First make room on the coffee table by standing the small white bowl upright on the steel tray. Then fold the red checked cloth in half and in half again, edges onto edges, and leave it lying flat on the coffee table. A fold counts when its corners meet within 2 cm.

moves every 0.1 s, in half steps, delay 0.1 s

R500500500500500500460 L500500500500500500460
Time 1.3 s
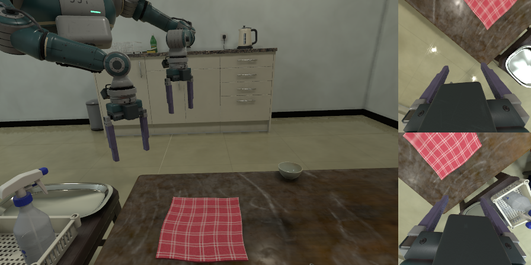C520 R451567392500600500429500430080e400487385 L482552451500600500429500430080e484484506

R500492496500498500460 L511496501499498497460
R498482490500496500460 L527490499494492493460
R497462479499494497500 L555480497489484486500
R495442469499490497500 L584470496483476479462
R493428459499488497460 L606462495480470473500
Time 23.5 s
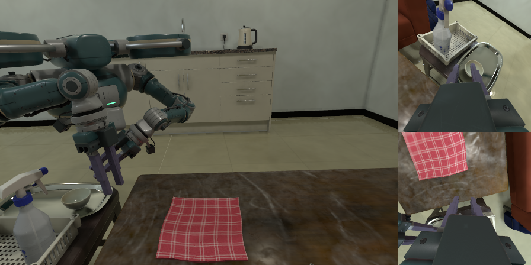C520 R450575363514599497466502406028e386526365 L422583396427557463437464569027e482555470

R530534549499490497500 L607526502521440492500
R530534549500490496500 L608526505522440491500
R531534548500490496500 L610526506522440491500
R532534549497488496500 L610526506520440490500
R531534550497488496500 L612528507520440490500
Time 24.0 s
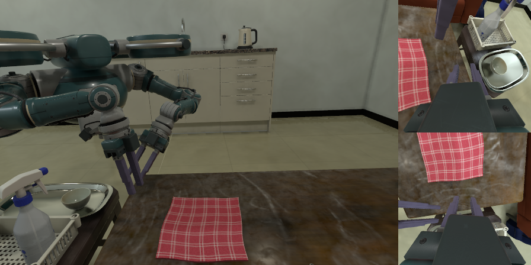C520 R459585377517598498476502403028e394531369 L453591397461572443409462514027e489549486

R530534549500490496500 L611526508522440491500
R530534549500490496500 L610526510522440491500
R531534548499490497500 L610524510520440490500
R532534549499488497500 L611524513520440490500
R531532550500488496500 L610524515520440490500e502492481
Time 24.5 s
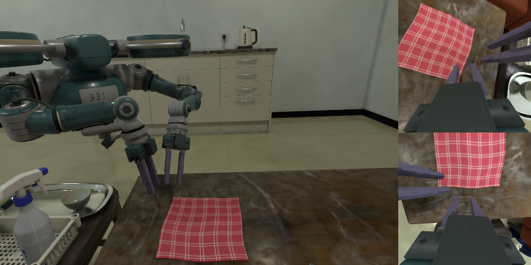C520 R467594390520598498485501401028e402536375 L482597400498585447413473459027e490547487

R530532549498490495500 L609524514520440490500e501492470
R530534549497490496500 L608524516522440491500
R532534549499490497500 L607524517522440491500
R532534549500490496500 L607524517520440490500
R528534544500490496500 L596526517518446491500
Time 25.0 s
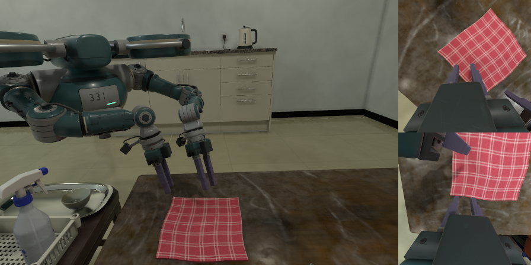C520 R475603402523597499494501400028e409540385 L511603404528591471446490417027e489546476

R522534537499492497500 L577528515517454492500
R513530524499494497500 L549524510512470494500
R507524512 L526520506506484496500
R503514504
hold
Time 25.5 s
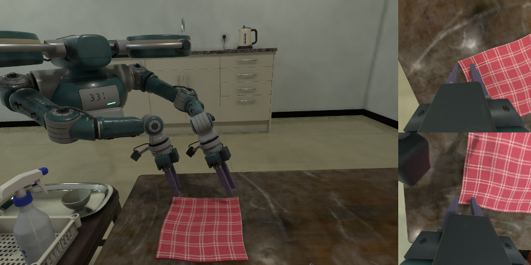C520 R479609408525597500499500400028e412543390 L523609406537592487467500406027e485546467

hold
hold
L500502500
R500502500 L500504500
R502518501 L501520498
R502536501 L503538495
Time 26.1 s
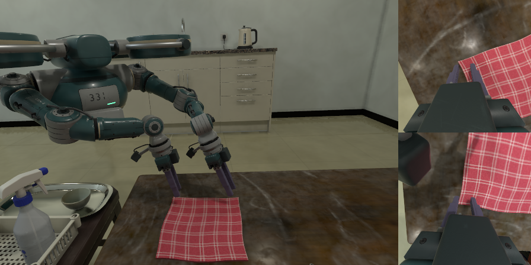C520 R479610408525597500499500400028e412543390 L523610406537592487467500406027e485546467

R500540500 L502542496
R501532498500500500490 L499532497501500498491
R501518498 L499518497
R500506496500500500490 L500506496500500500490
R499504493 L498504495499500502490
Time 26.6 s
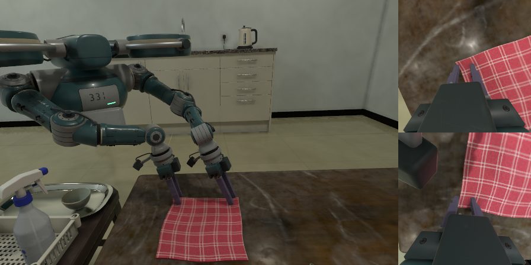C520 R479617407525597500499500400025e412547393 L523617404538592487467500406018e482549464

R499504493500500500490 L499504497502500501491
R497504496500500500491 L499504497502500501492
R497504496500500500492 L499504497
R496504498500500500495 L498504499500500500495
hold
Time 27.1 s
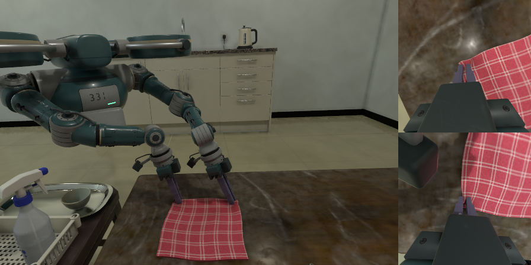C520 R480617406525597499499500400004e412546393 L523617403537592487467500406004e481549462

hold
hold
R494502504 L498502510
R490498513501500503490 L493498519500498500500
R484494530501496503500 L487496542502494501500
R480494548500492500500 L482494562502492501500e528498567
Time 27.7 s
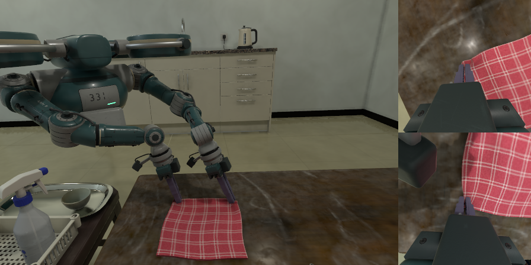C520 R479617407525597499499500400003e412547392 L522616404538592487467500406003e482549464

R476496560500490500500 L478496578500490500500
R475498568502488501500 L475498586500488500500
R475500568501486503500 L474500587502486501500
R474502563499488502500 L475500581502486501500
R480500548500490500500e499510511 L482500562502490501500
